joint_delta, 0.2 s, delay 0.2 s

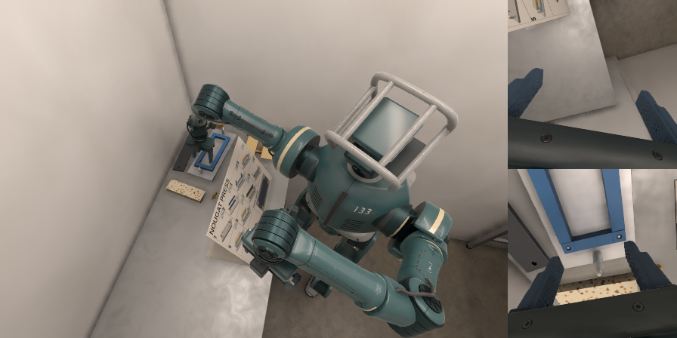R joints -38 142 -68 105 51 39 43, 178 -604 95, 12 4 -99, -37 93 0, 73. L joints 122 2 -77 64 -65 115 -109, 415 -28 455, 0 0 -100, 0 100 0, 110. Torso joints 447. Base. Camera 549 47 1073, -41 -37 -83, -67 74 0

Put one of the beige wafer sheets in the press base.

R521510458498483531491500 B500500500
